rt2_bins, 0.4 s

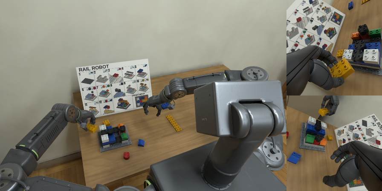R 488 -58 155, 0 -1 -100, 64 77 -1, 41, tips 13 13 105, 20 66 105, 5 67 105, -8 34 55, -18 33 50. L 550 247 112, -1 1 -100, -69 72 2, 26, tips 13 -20 104, 20 -58 105, 5 -58 105, -9 -36 47, -18 -35 43. Base. Camera -57 245 789, 70 -32 -64, -38 -92 4

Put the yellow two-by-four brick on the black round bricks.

0 128 128 128 128 128 128 124 128 128 128 128 128 128 128 128 128 128 128 128 128 128 128 115 91 128 128 128 213 221 128 128 128 128 128 128 128 128 128 128 128 128 128 128 128 128 128 128
